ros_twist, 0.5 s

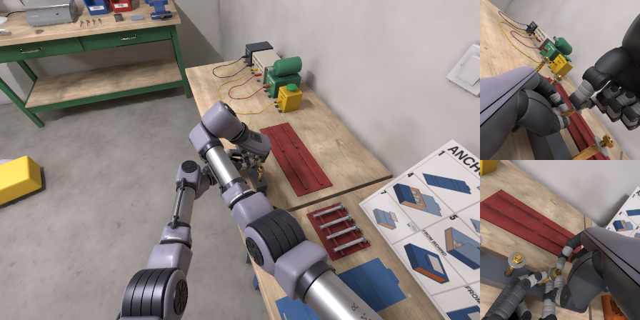R 653 -193 899, 0 0 -100, -12 -99 0, 3, tips 15 33 108, 22 58 110, 5 45 63, -12 43 56, -28 40 51. L 663 -183 871, -24 -96 -16, -97 25 0, 4, tips 15 -37 124, 21 -56 125, 5 -55 125, -12 -43 56, -28 -41 51. Base. Head -16 52. Camera 233 -20 1457, 60 -17 -78, -27 -96 0

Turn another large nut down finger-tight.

right_twist: {linear: {x: 0.000, y: 0.000, z: 0.000}, angular: {x: 0.00, y: 0.00, z: 0.00}}
right_gripper: {position: 0.012}
right_thumb: {thumb_x: 0.002, thumb_y: -0.009, thumb_z: 0.000}
right_index: {index_x: 0.003, index_y: 0.019, index_z: -0.001}
right_middle: {middle_x: 0.000, middle_y: -0.003, middle_z: 0.015}
right_ring: {ring_x: 0.000, ring_y: -0.006, ring_z: 0.016}
right_little: {little_x: 0.002, little_y: -0.004, little_z: 0.012}
left_twist: {linear: {x: 0.000, y: 0.000, z: 0.000}, angular: {x: 0.00, y: 0.00, z: 0.00}}
left_gripper: {position: 0.000}
left_thumb: {thumb_x: 0.000, thumb_y: 0.000, thumb_z: 0.000}
left_index: {index_x: 0.000, index_y: 0.000, index_z: 0.000}
left_middle: {middle_x: 0.000, middle_y: 0.000, middle_z: 0.000}
left_ring: {ring_x: 0.000, ring_y: 0.000, ring_z: 0.000}
left_little: {little_x: 0.000, little_y: 0.000, little_z: 0.000}
cmd_vel: {linear: {x: 0.000, y: 0.000}, angular: {z: 0.000}}
head: {pan: 0.00, tilt: 0.00}
